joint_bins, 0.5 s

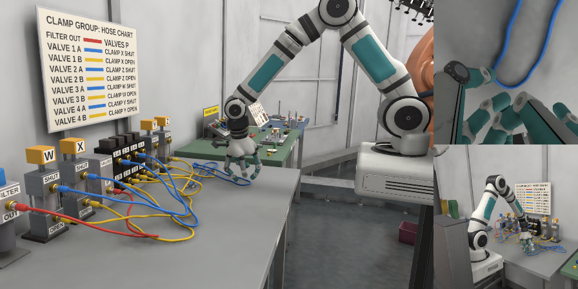R joints -8 28 112 -15 48 163, 524 19 37, -9 -21 -97, -79 -58 20, 75, tips 0 -33 147, -20 6 93, 46 63 146, -15 21 146, -1 -1 137. Torso joints 670. Base. Camera 160 1069 393, 40 -89 -22, -91 -41 1

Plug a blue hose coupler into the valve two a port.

128 128 128 128 128 128 132 128 128 128 128 128 128 128 128 128 126 130 129 113 123 133 128 128 128 128
